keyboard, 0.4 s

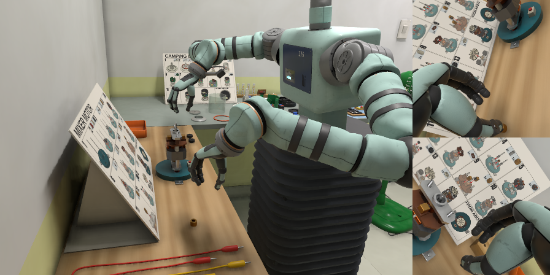R -69 270 945, -4 100 0, -88 -3 -46, 27, tips 13 19 104, 20 59 105, 5 59 105. L 18 350 614, 0 100 1, 86 0 -50, 32, tips 13 -17 105, 20 -62 106, 5 -61 106. Base. Camera 452, 1 36 93, 100 -4 0

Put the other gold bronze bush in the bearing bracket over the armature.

R> d10 r2 w51 i1 q17 l1 L> a19 f44 s23 q10 x7 thumb 0 -4 -1 index 0 2 -1 middle 0 2 -1
